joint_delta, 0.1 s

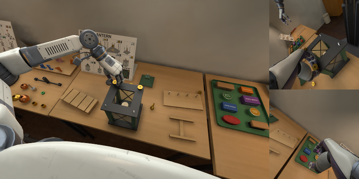R joints 86 101 -77 131 76 -65 35, 416 -407 1107, 0 0 -100, 100 -2 0, 22, tips 15 21 124, 15 73 125, 6 43 74, -10 40 66, -21 40 59. L joints 70 59 -77 103 113 -71 -67, 461 205 985, 0 0 -100, 23 97 0, 19, tips 16 -29 124, 23 -64 126, 6 -63 125, -10 -41 58, -21 -40 52. Torso joints 755. Base. Head 14 55. Camera 120 17 1455, 56 14 -82, 24 -97 0

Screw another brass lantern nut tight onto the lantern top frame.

R499501499500500502500499t500500500i500500500m500501500r500500499l500500500 L521413492411528322267485t499497500i499503499m500502499r499499502l500500502 B500500500
